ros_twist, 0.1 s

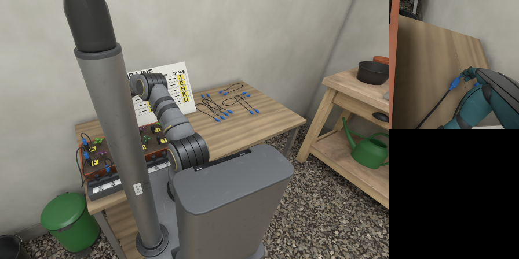R 584 179 864, -19 -17 -97, 70 67 -26, 81, tips 13 -28 92, 18 107 92, 3 108 93. Base. Camera -334 156 1544, 71 -32 -63, -40 -91 0

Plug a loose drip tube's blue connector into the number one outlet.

twist: {linear: {x: 0.011, y: 0.025, z: 0.056}, angular: {x: 0.03, y: -0.05, z: -0.24}}
gripper: {position: 0.081}
thumb: {thumb_x: 0.001, thumb_y: -0.010, thumb_z: -0.003}
index: {index_x: 0.000, index_y: 0.000, index_z: 0.000}
middle: {middle_x: 0.000, middle_y: 0.000, middle_z: 0.000}
cmd_vel: {linear: {x: 0.000, y: 0.000}, angular: {z: 0.00}}
